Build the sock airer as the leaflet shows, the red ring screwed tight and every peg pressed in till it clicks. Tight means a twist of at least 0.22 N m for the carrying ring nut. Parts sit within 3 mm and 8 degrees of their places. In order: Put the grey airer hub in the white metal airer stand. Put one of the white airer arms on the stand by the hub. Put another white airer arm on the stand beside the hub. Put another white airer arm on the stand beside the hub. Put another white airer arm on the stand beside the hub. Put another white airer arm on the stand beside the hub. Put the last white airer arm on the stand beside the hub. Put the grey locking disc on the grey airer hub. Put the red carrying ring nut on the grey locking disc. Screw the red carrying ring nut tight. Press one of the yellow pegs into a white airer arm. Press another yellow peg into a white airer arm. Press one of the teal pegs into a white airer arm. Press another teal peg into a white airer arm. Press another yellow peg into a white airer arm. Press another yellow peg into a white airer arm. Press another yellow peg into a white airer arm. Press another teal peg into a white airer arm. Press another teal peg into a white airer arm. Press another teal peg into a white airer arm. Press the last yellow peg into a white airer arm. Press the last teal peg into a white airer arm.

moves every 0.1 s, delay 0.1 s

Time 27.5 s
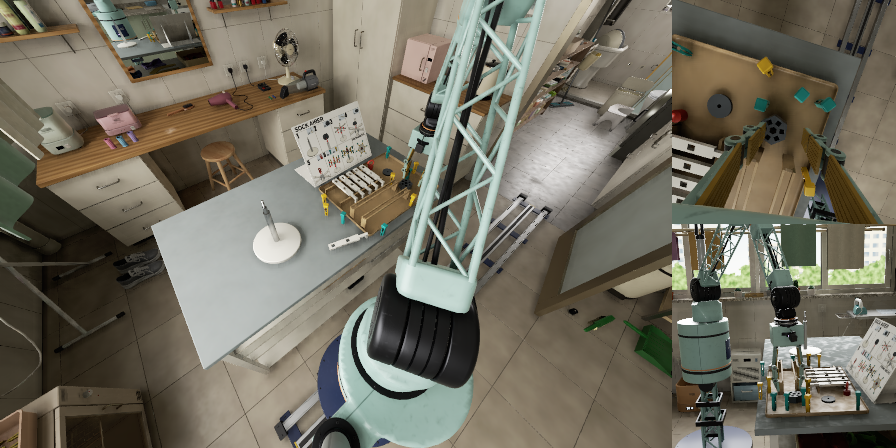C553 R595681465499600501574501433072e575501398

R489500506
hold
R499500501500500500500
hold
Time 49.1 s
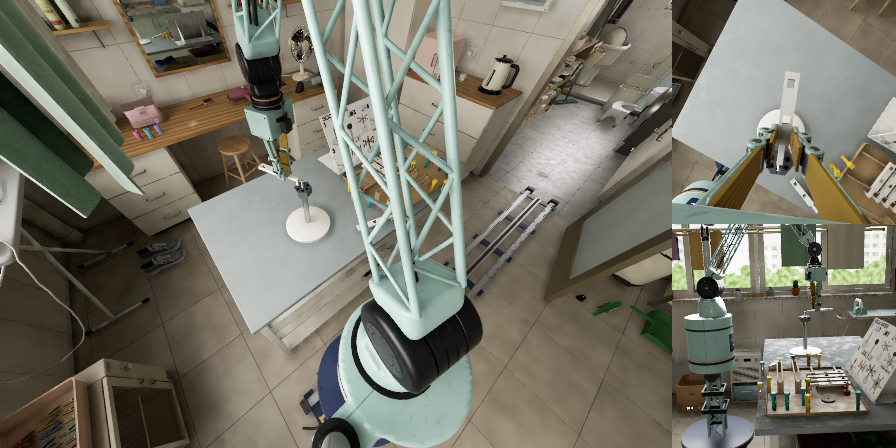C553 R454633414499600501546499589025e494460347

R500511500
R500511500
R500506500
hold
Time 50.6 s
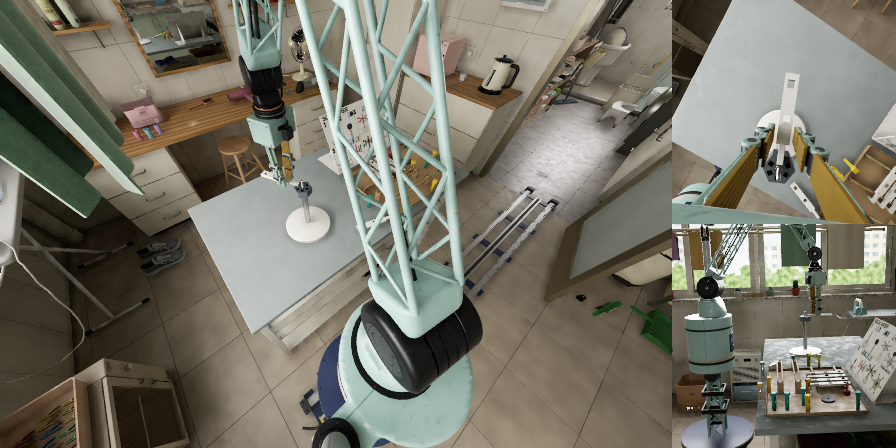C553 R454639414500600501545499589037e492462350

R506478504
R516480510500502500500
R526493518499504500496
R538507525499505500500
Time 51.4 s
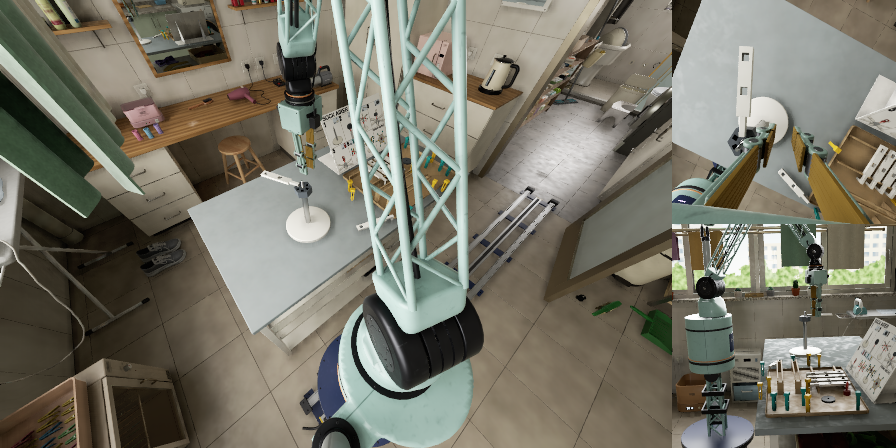C553 R477638429499600499553501585033e505463358

R553520534502506498500
R553520534502506498500
R553520534502506498500
R553520534502506498500
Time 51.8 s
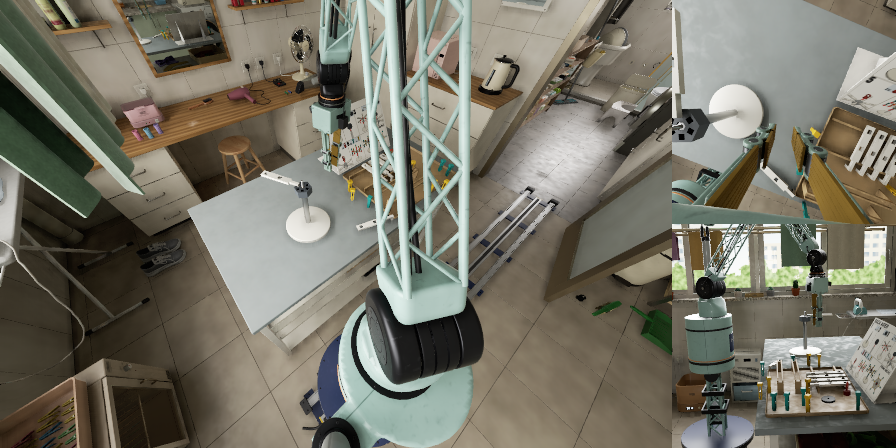C553 R500646444498600499561502579033e517471372

R552520534502506498500
R552520535502506498500
R553520535502506498500
R553521535502507498500
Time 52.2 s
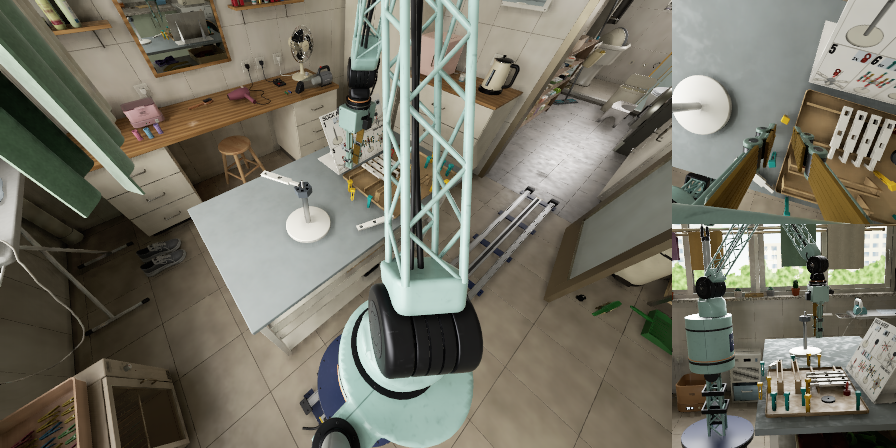C553 R520654458498600499567503574033e529480385

R553521534502507498500
R551522533502506498500
R547525530502506498500
R534531523502504498500
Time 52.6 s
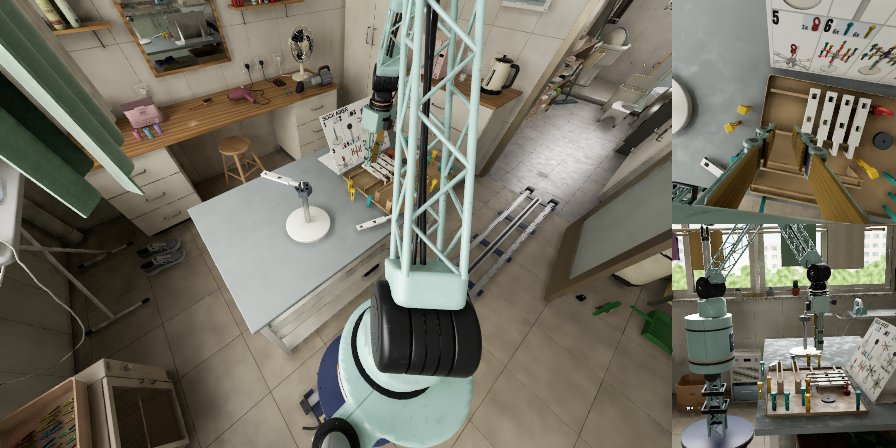C553 R543663473498600498574503567033e543492397

R520534514502502498500
R509530507
R503522503
R500511500
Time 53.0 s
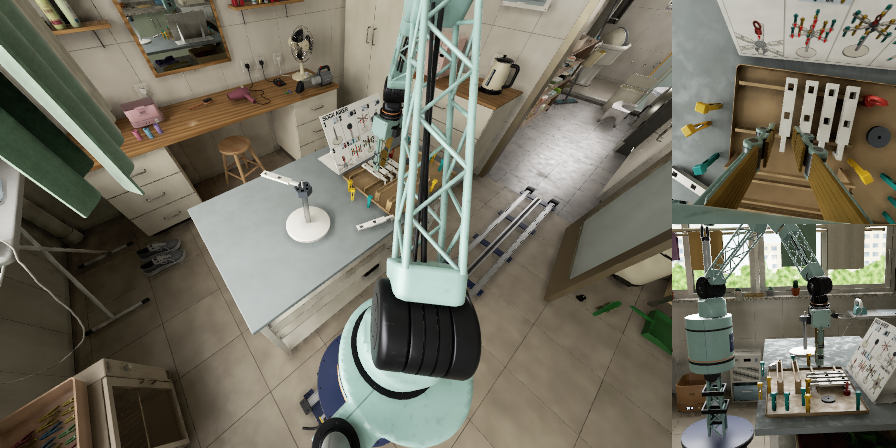C553 R557677482498600498578503563033e550504406

hold
hold
hold
hold
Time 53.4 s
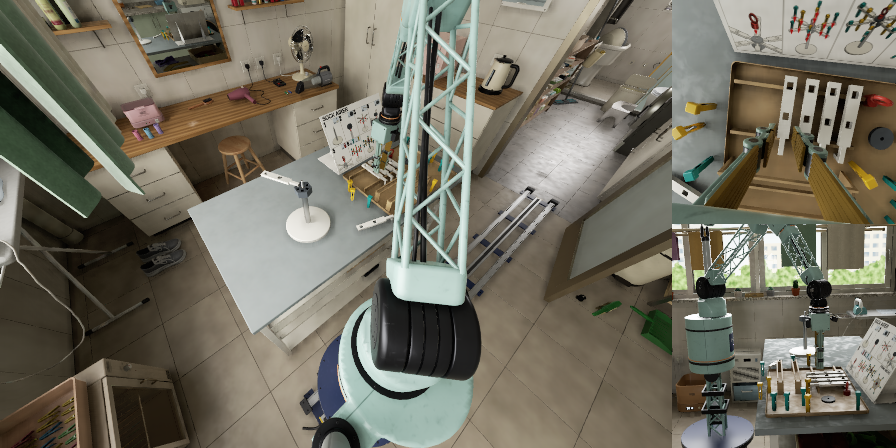C553 R557680482499600499577501563033e550505407

R499507500
R499514500501500499500
R500516500
R500513499
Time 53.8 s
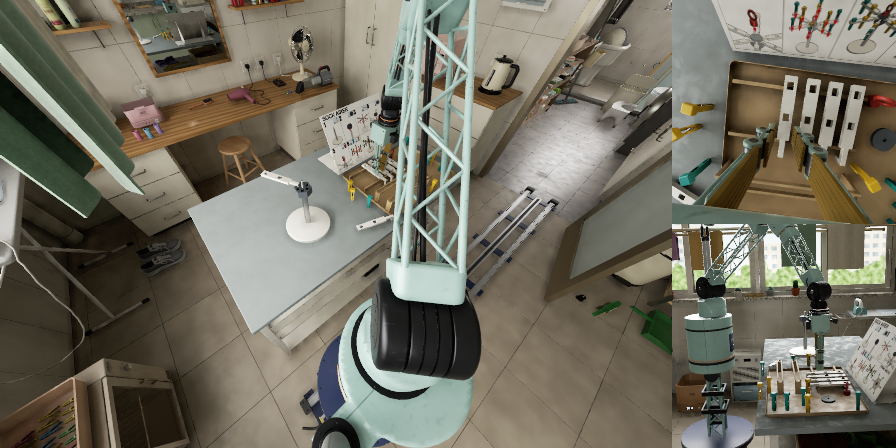C553 R556683482500600500577500563033e549507408

R500512500
R500511500
hold
hold
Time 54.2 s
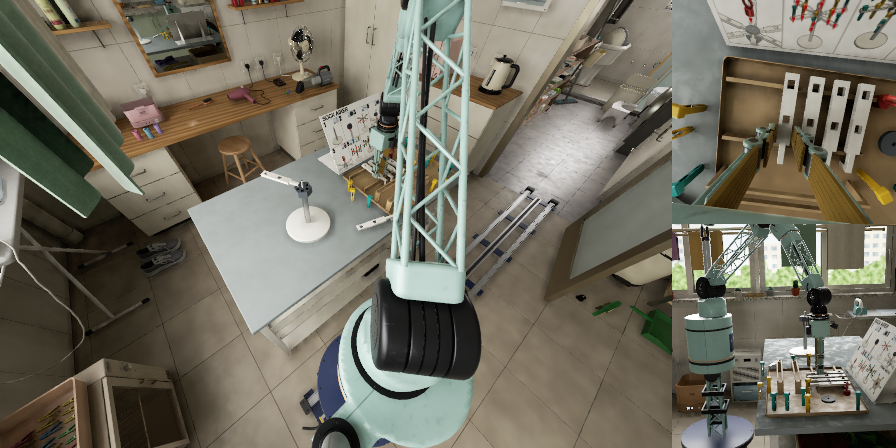C553 R556688482500600500577500563033e549510410

R500500500
R500501500500500500467
hold
hold
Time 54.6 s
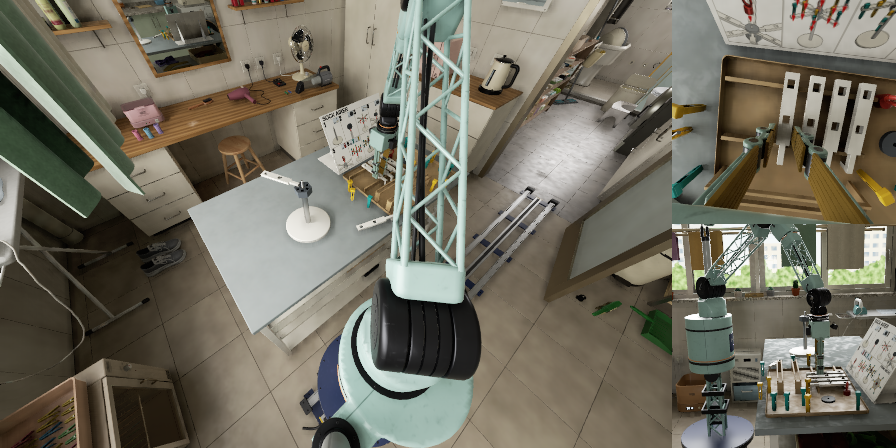C553 R557689482500600500577499563033e549511410

hold
hold
hold
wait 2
R500487500
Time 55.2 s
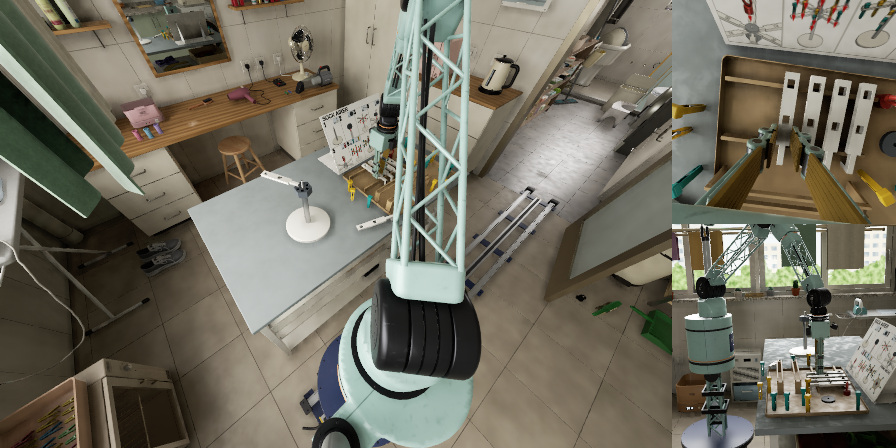C553 R557689482500600500577499563025e549511410

R500474500
R500462499
R500461500
R500467500
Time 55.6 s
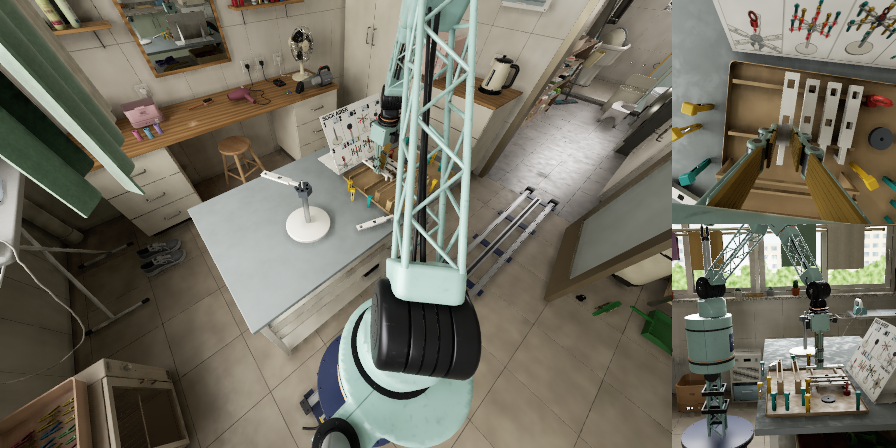C553 R557679482500600501577499563025e549504406

R500479500
R500491501
hold
hold
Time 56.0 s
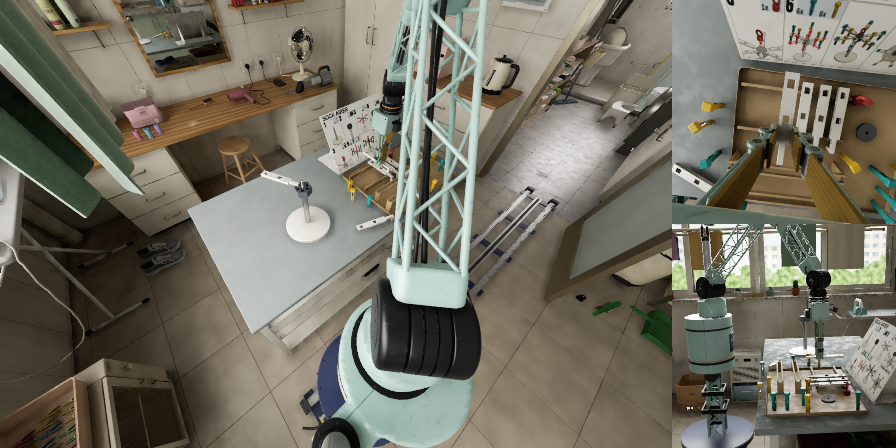C553 R557669482500600501577499563025e548498401

R500500500
R499499498500502500500
R493495491500508500500
R485490482500516500500
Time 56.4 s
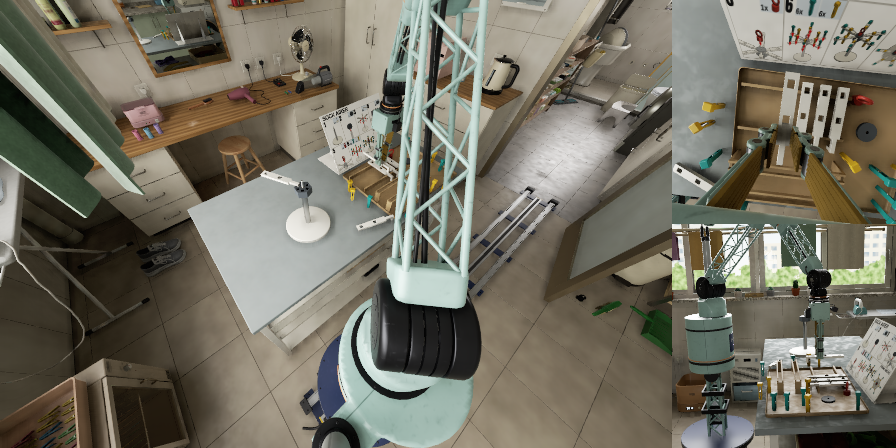C553 R556669482500600500578500563025e548498401

R477484472501525500500
R471481465500532501500
R469480463499533501500
R469480463498533501500
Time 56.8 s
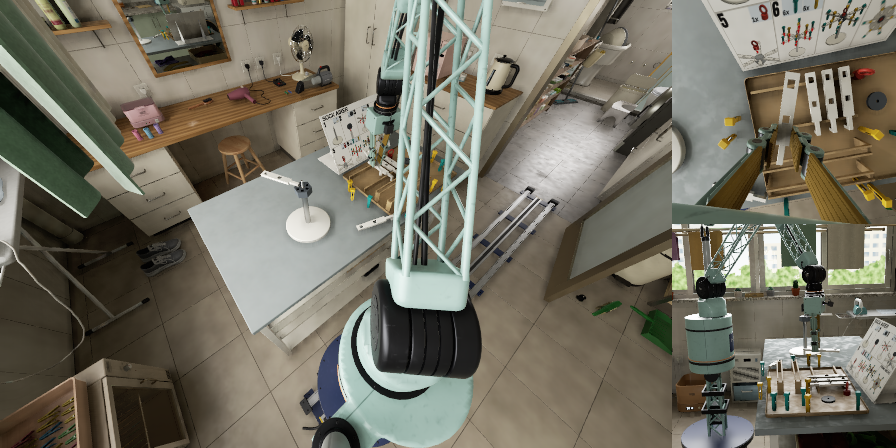C553 R547663470500600503595499530025e543487393

R469480464498534501500
R470480464498533502500
R470481464498533502500
R471482465498532501500
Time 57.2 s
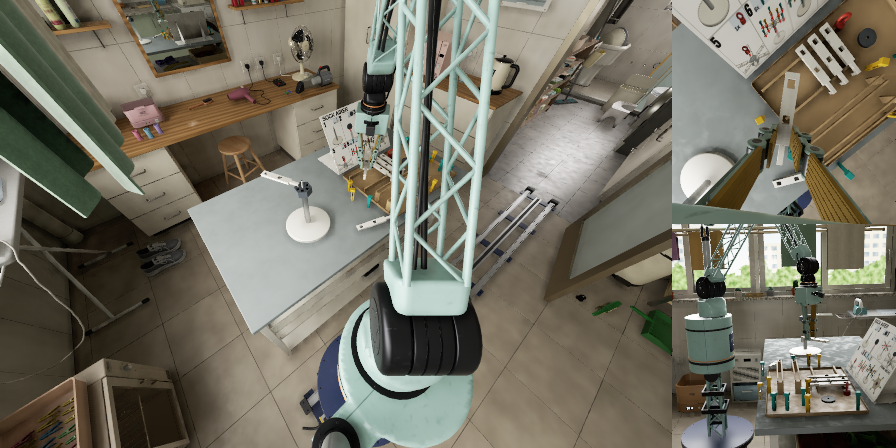C553 R534654454501600504598500478025e534475380

R471482465498532501500
R471481465498532501500
R471481465498532501500
R471481465498532501500
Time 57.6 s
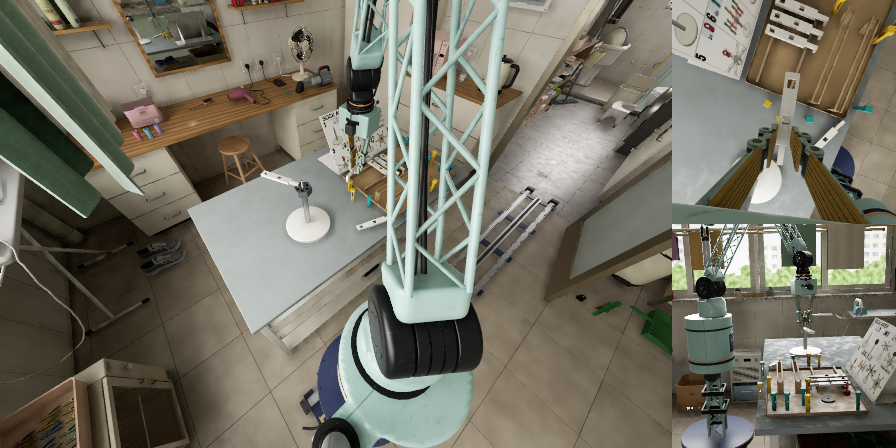C553 R521646438502600504575501434025e526465366

R471482465498531501500
R471481465498531501500
R471481465498532501500
R471482465498532501500
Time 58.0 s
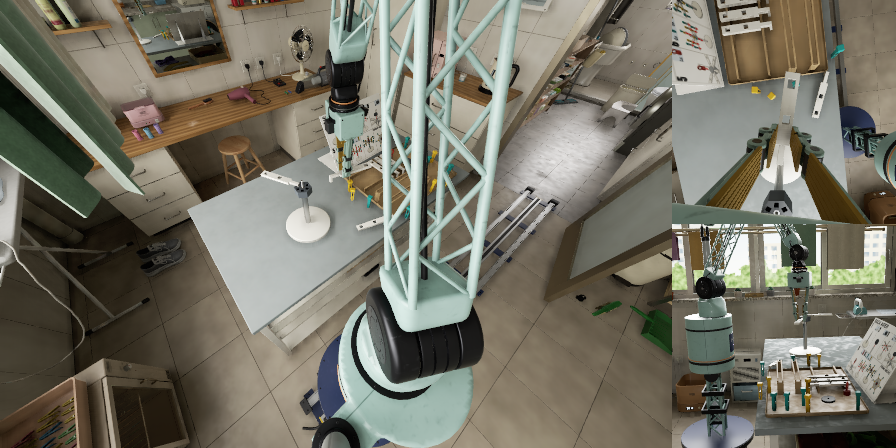C553 R508637422503600503534502406025e520457352

R471482466498532501500
R471482465498532501500
R471482466498532502500
R476490471498527502500
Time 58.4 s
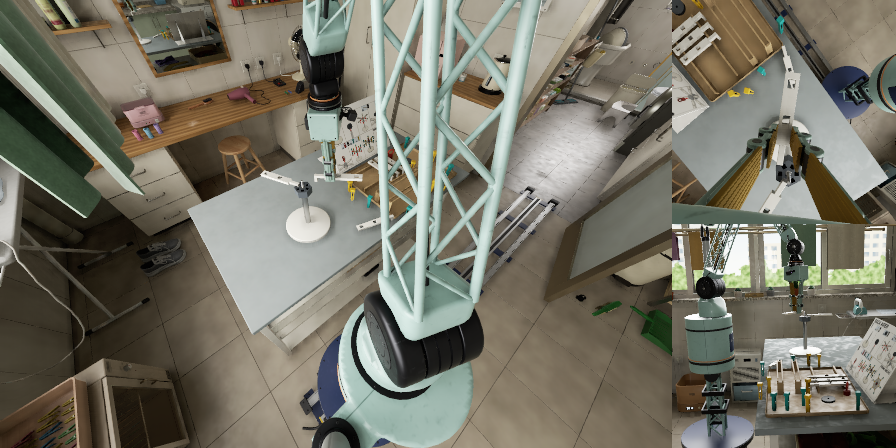C553 R497630409504600502490503400025e515451337

R483500480498519501500
R490510489498511501500
R495515495
R499511499
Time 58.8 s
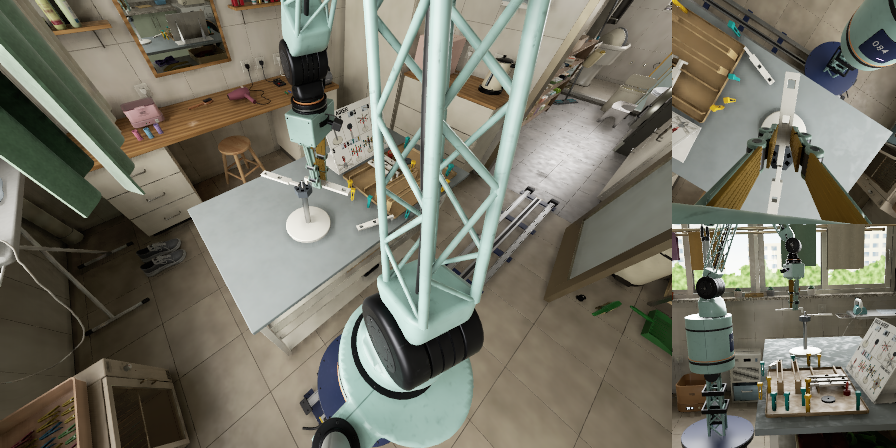C553 R488627397504600501456503410025e512449332

R500504501
hold
hold
hold
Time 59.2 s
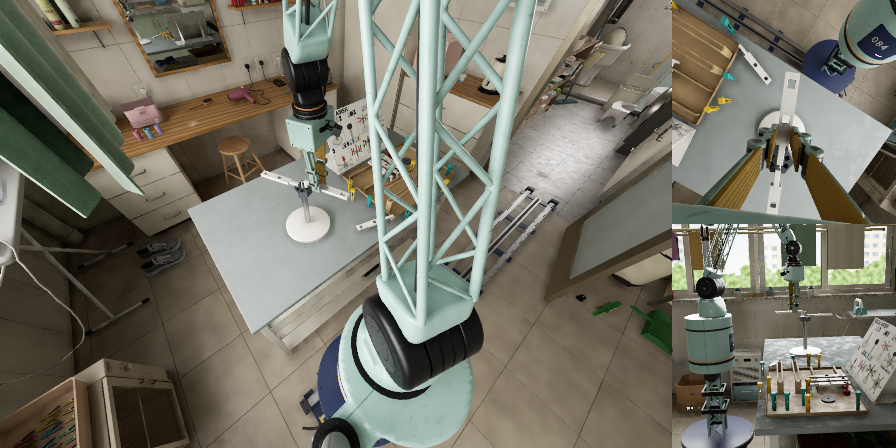C553 R487631397503600499454501411025e511450334

R500504500499500500500
R500508501498500500500
R500510502
R501510500
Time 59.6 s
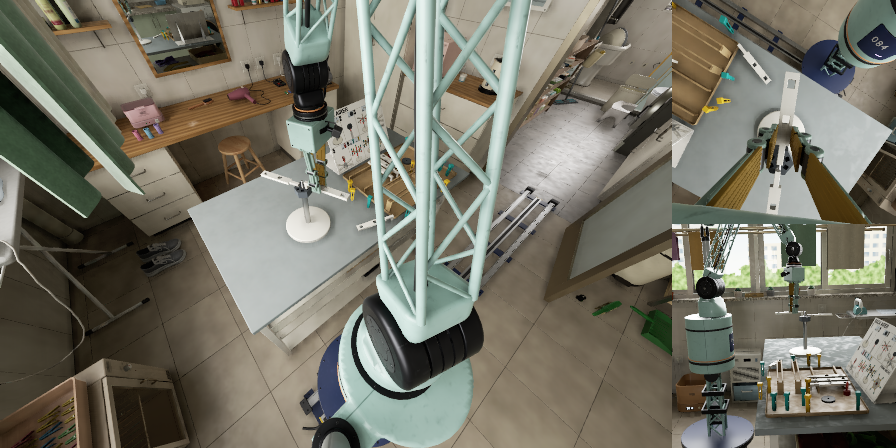C553 R487633397503600498454500411025e510451337

R500512500
R500512500
R500506500
hold
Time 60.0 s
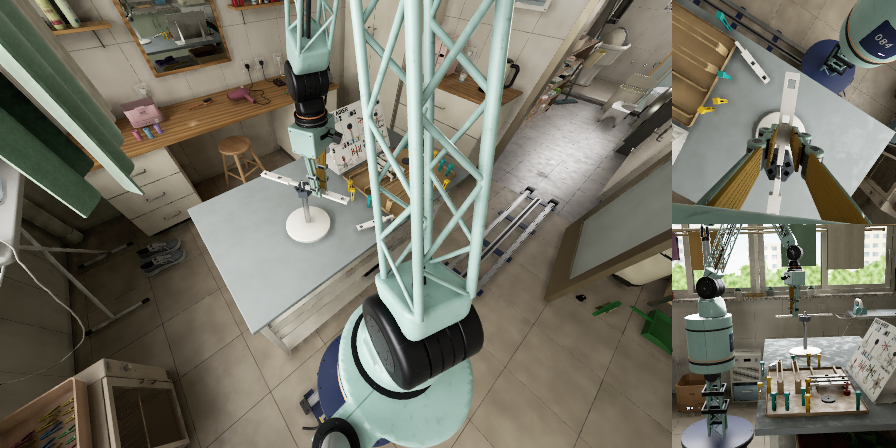C553 R488638397503600497454499411025e509453341

R499500500
hold
R500501500500500500514
R500501500500500500512
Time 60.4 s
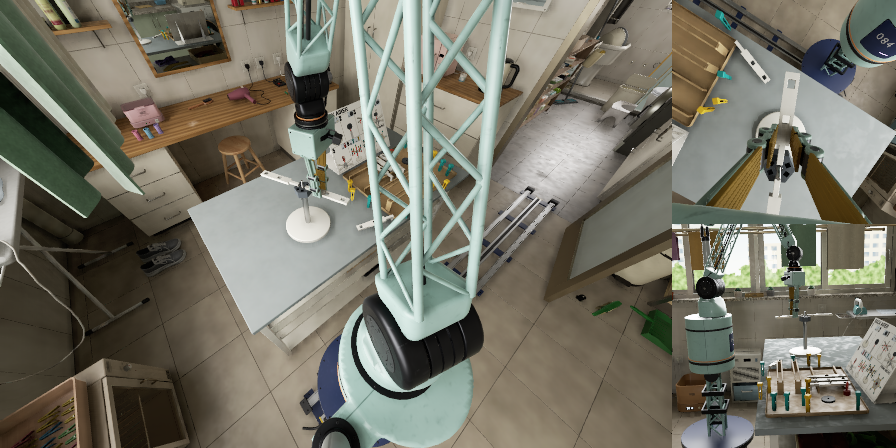C553 R488638397503600498454500411025e509453341

hold
hold
hold
hold
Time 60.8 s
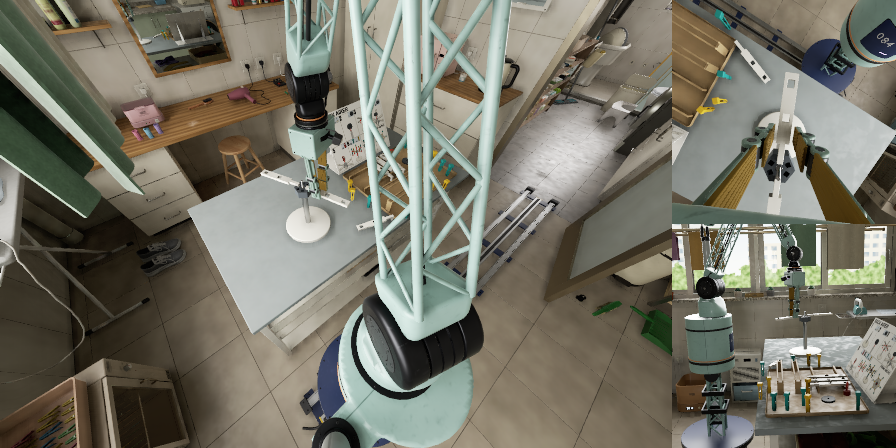C553 R488638397503600498454500411037e509454341

hold
hold
hold
hold
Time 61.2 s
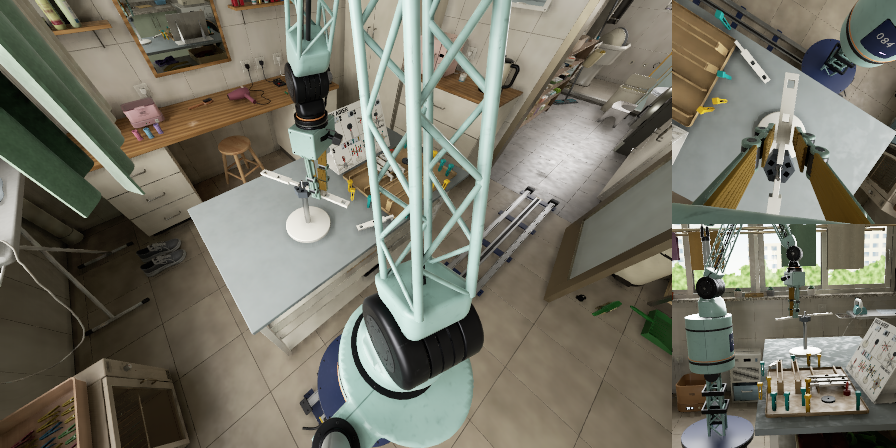C553 R488638397503600498454500411037e509454341

R501489502
R503479505500498500500
R510480511500491500500
R517491520500482500496
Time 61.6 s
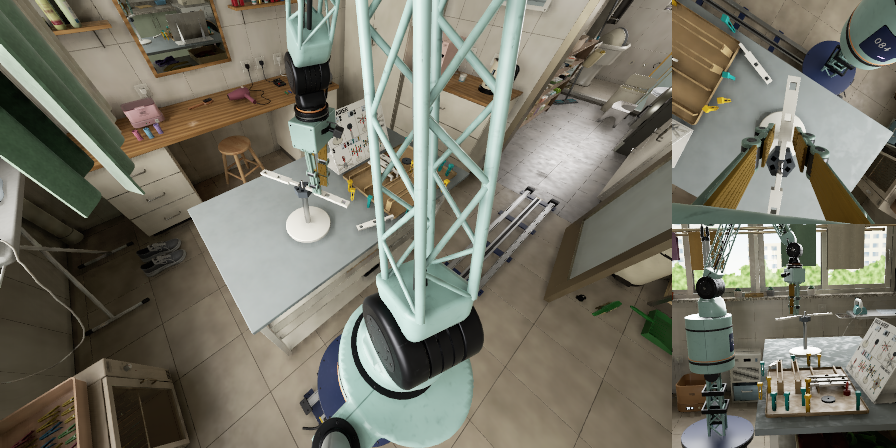C553 R489632399503600498457500410037e510452338

R524504529500475500500
R530512534500471500500
R532516537500469500500
R532516537501469500500
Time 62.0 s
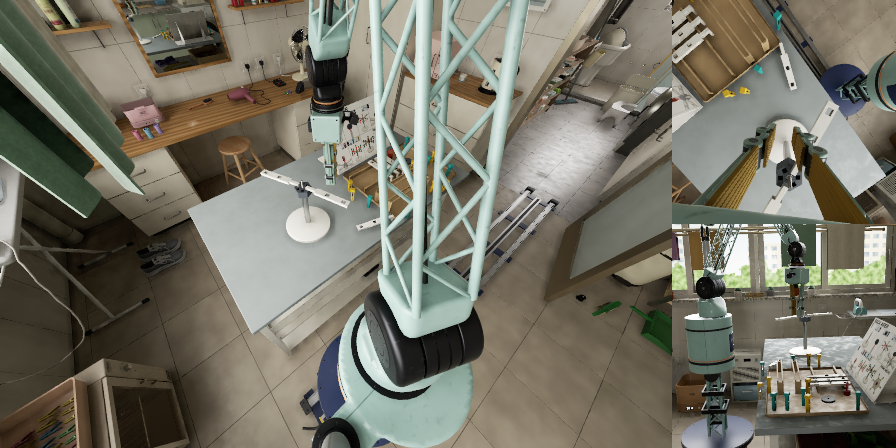C553 R500634411502600498495499400033e516454344

R532516536502469500500
R532516537502469500500
R532516538502469499500
R532516538502469499500
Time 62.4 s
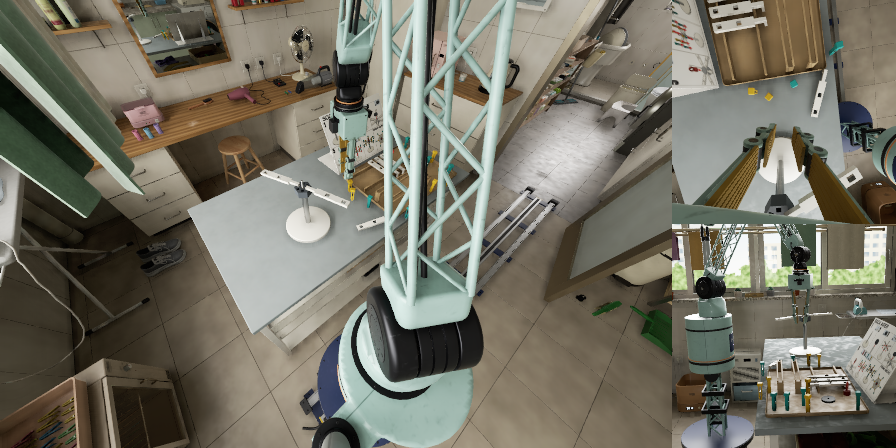C553 R514641428501600499543499410033e522461358

R532516537502469499500
R533516537502469499500
R532516537502469500500
R532517538502468500500
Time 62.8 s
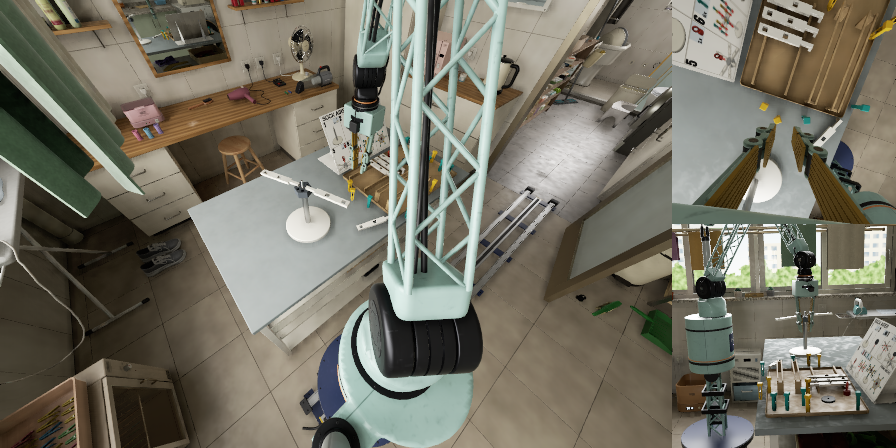C553 R527648444500600499580499440033e530469372

R534517539502468499500
R534517539502467499500
R534518539502467499500
R535518541502466499500
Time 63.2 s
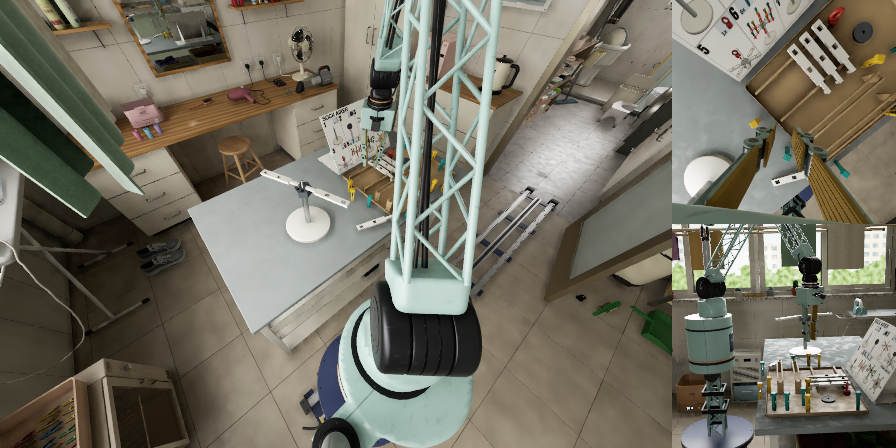C553 R542655461499600499599501487033e539480385

R535518541502466500500
R535519540502466500500
R534521539502465499500
R531525536502468499500
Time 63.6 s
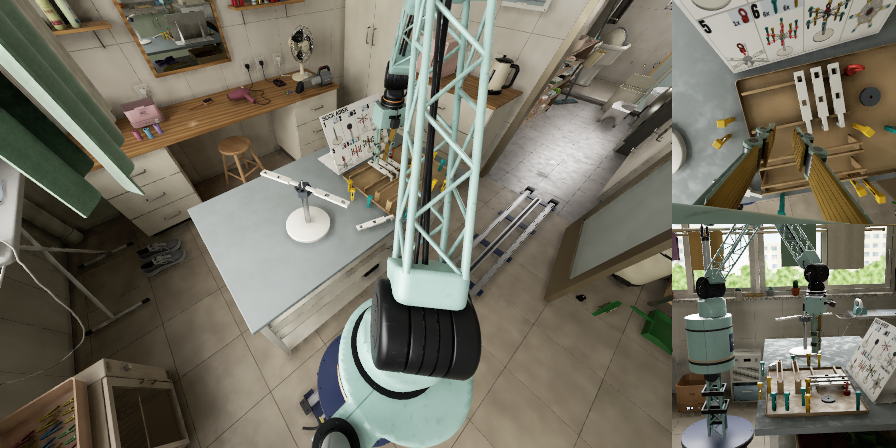C553 R557663479498600497592502539033e548493397

R522531526503479499500
R514534516503490499500
R506528507503496498500
R502519502
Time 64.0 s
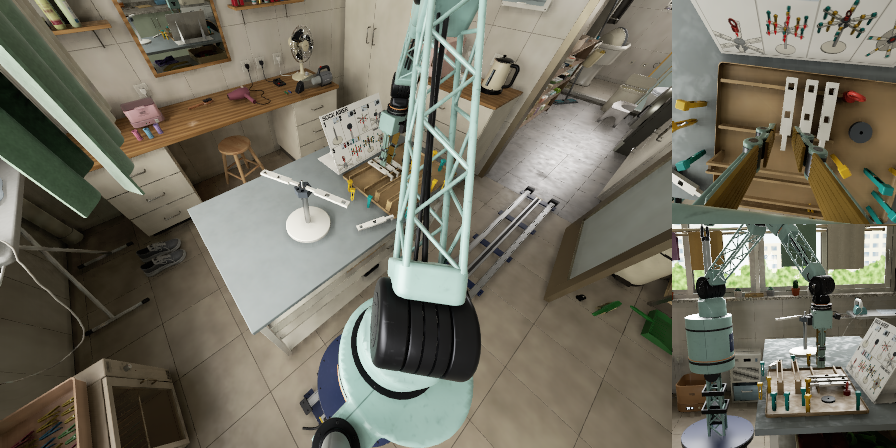C553 R566676489499600497578503563033e555508408

R499509500
hold
R500501500501500500500
R500500500
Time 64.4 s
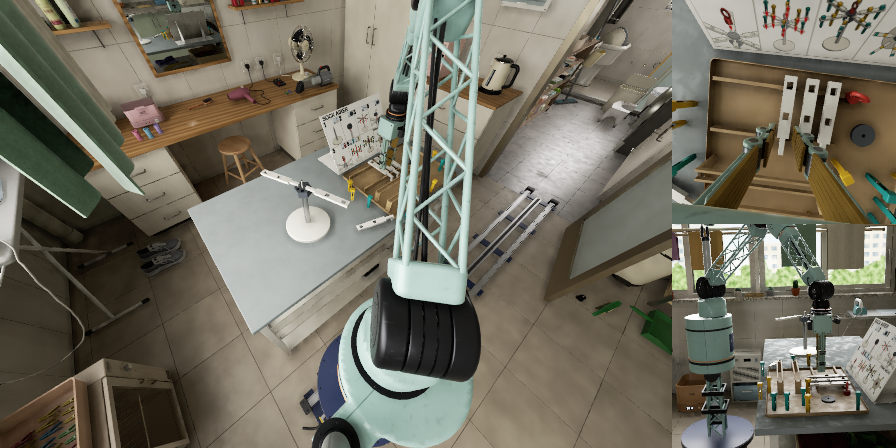C553 R566680489500600499578501563033e555510410

hold
hold
R500506501
R500513501
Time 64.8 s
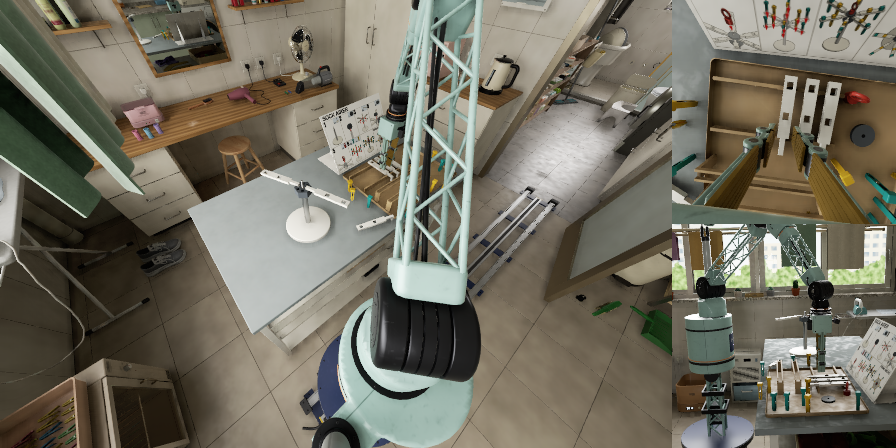C553 R566680489500600499578501563033e555510409

R499516500501500500500
R499514499
R500512500
R500510501
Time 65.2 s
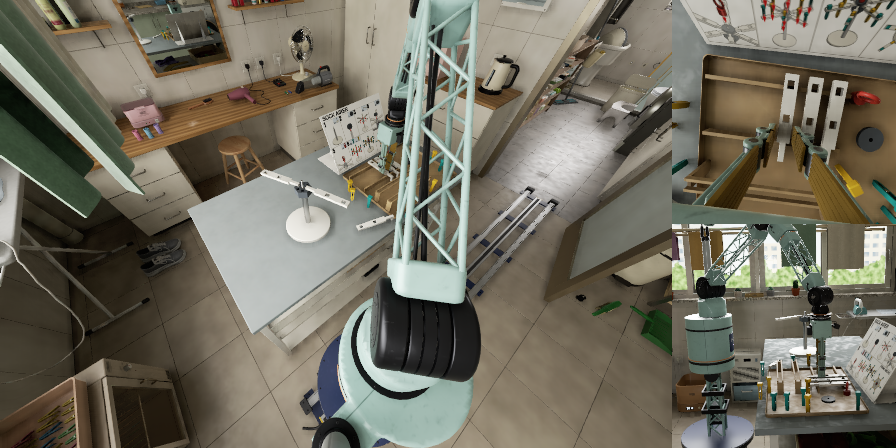C553 R565687489500600500578500563033e555513412

R500506500
hold
hold
R500500499500500500467
hold
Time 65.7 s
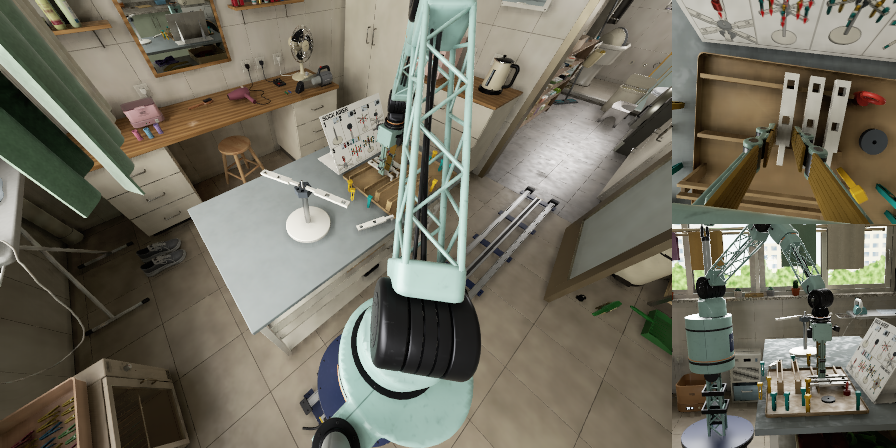C553 R565689489500600500578500563033e555515413

R500500500
hold
hold
hold
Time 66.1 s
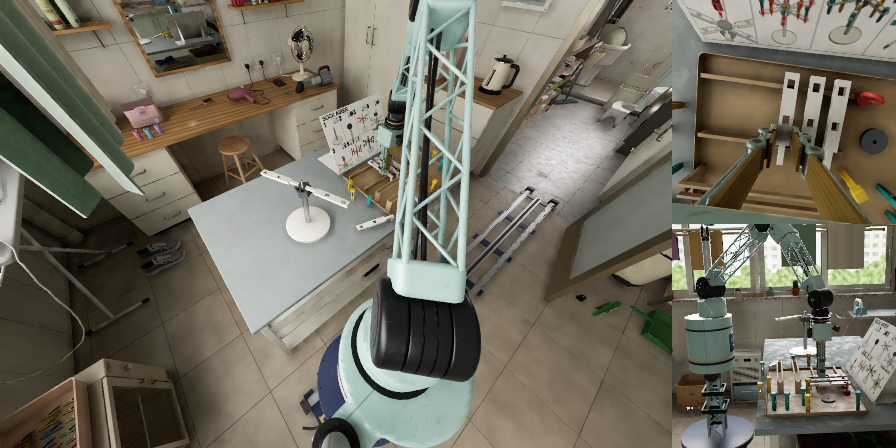C553 R565689489500600500578500563025e555515413

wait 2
R500488500
R500474500
R500462500
R500460500
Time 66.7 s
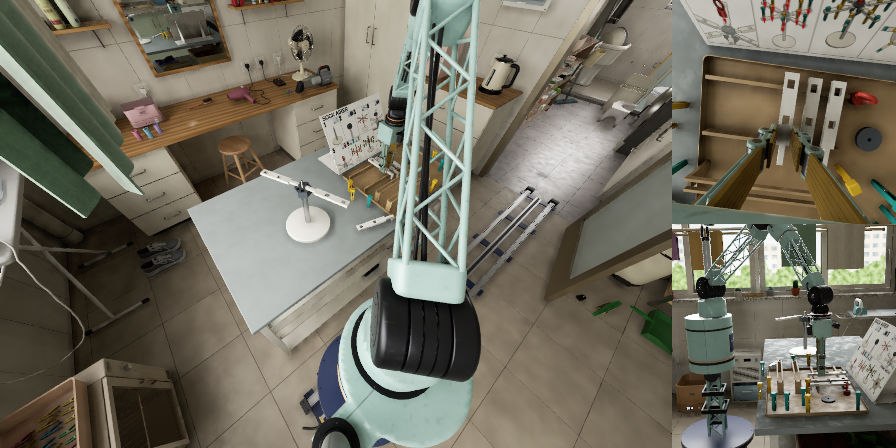C553 R565683489500600501578500563025e555511410

R500468500
R500479500
R500491501
hold
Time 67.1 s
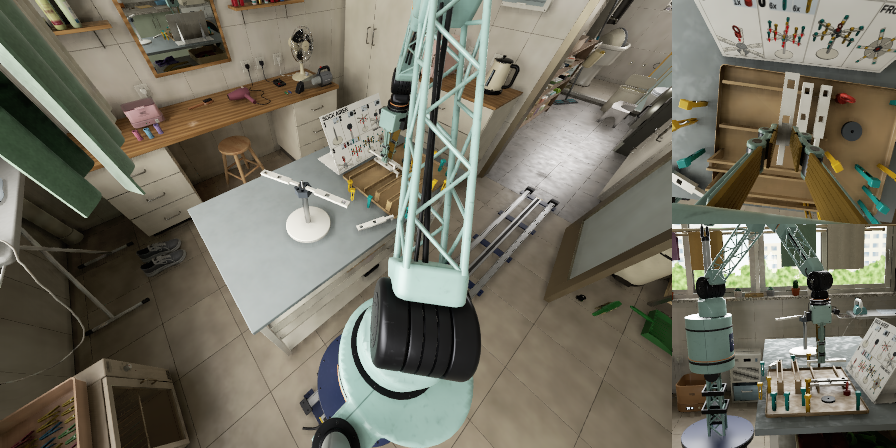C553 R565669489500600501578500563025e554503404

hold
hold
R491495493500502500500
R479490486500504500500
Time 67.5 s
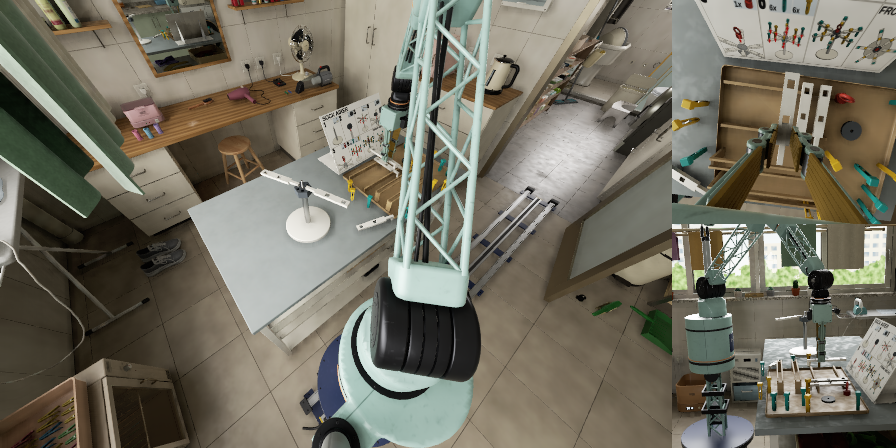C553 R565669489500600500578500563025e554503405

R466483477500506499500
R457479472500508500500
R452477468499509500500
R451477467498509501500
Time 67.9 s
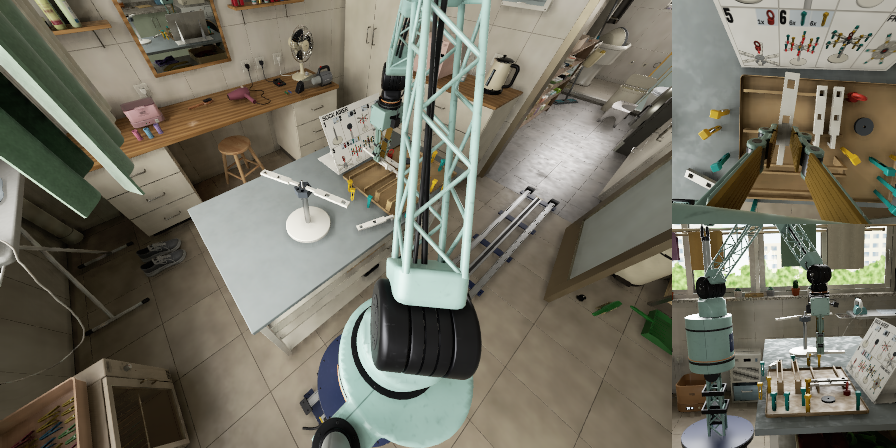C553 R552662480500600502583498555025e545492397

R451477467497509501500
R451477467497509501500
R450477467497509502500
R450477467497510502500
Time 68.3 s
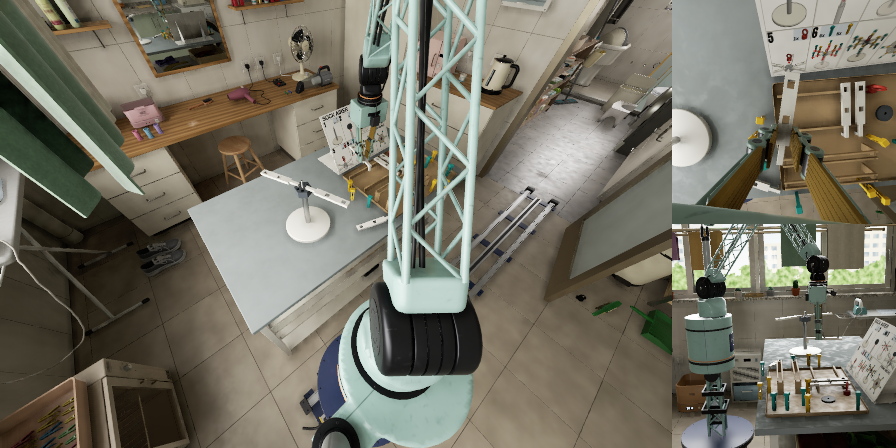C553 R530652465501600502590498543025e532480385

R451477467498510501500
R451477467498509501500
R450477467498509502500
R450477467498509502500
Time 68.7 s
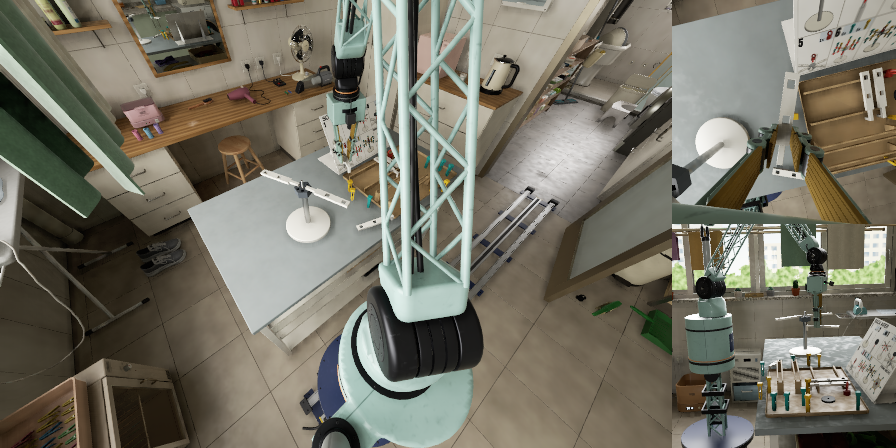C553 R508642450502600502596498529025e520469371

R450477467497509502500
R451477467497509502500
R453479469498509501500
R457482472498508501500
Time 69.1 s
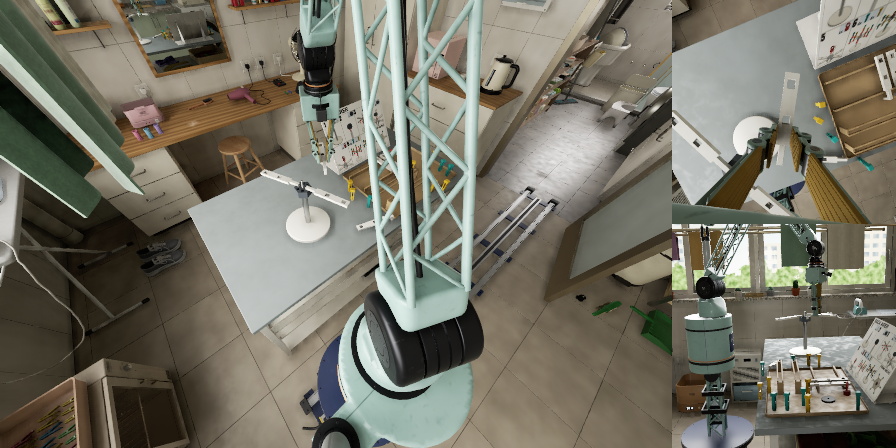C553 R489633437501600502599498517025e510461357

R466491479498506502500
R477502485498505502500
R487512492
R495515498
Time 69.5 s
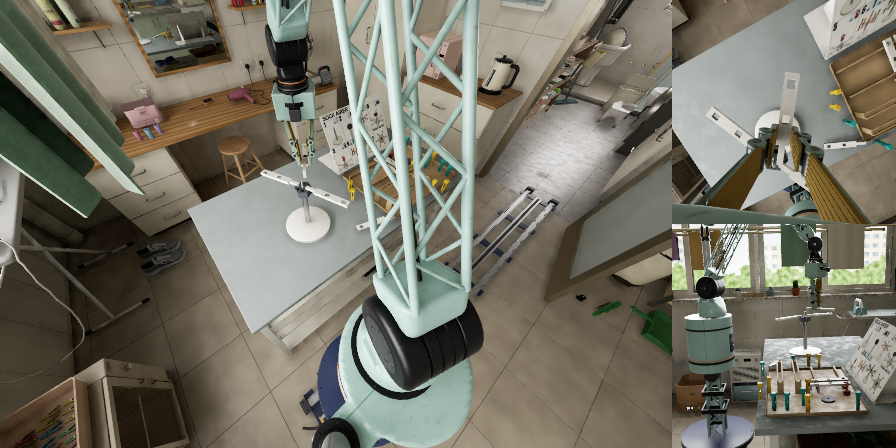C553 R471628425502600501600498505025e503458349

R499510500
R500503500
hold
hold
